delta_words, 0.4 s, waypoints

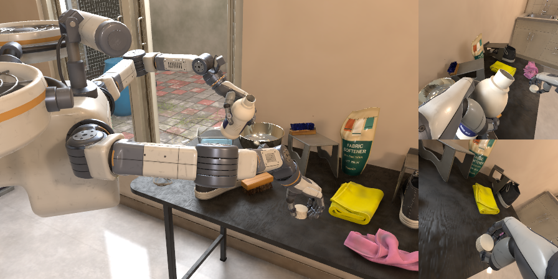R 246 628 852, -2 100 1, 94 1 33, 29, tips 15 27 124, 20 74 125, 3 67 125, -12 65 122, -28 67 109. L 95 459 1111, 8 83 -55, -94 -13 -33, 55, tips 15 -14 124, 21 -84 126, 4 -82 125, -13 -87 121, -27 -88 110. Camera 711, -1 43 90, 100 2 0

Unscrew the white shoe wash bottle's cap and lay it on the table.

R right 32 down 55 near 16 tipnear 1 cw 8 tipright 1 close 15t504538483i499475493m501488495l500500500 L up 1 away 101 tipaway 14 ccw 11 tipleft 2 close 15t500460489i500511501m500513497r501508500l500504501
